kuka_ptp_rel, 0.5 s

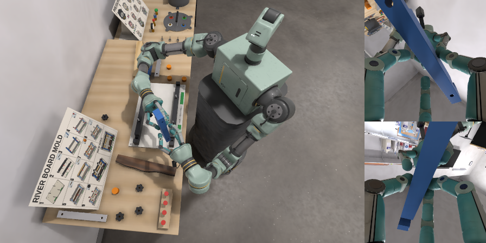R joints 62 47 -61 114 -49 36 32, 458 -10 287, 4 100 -1, -97 4 22, 15, tips 0 -29 146, 12 5 141, 2 5 144. L joints 35 3 6 109 -123 116 18, 461 27 273, -1 -100 0, 100 -1 -3, 55, tips 0 35 147, 31 -18 147, -31 -17 147. Torso joints 381. Base. Camera 564 320 1002, -22 -37 -90, -84 54 -1

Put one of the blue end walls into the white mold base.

R: GRIP(17.4)
L: PTP_REL {A1 0.06, A2 -0.62, A3 -0.59, A4 0.06, A5 -0.50, A6 -0.52, A7 0.31}
L: GRIP(54.9)
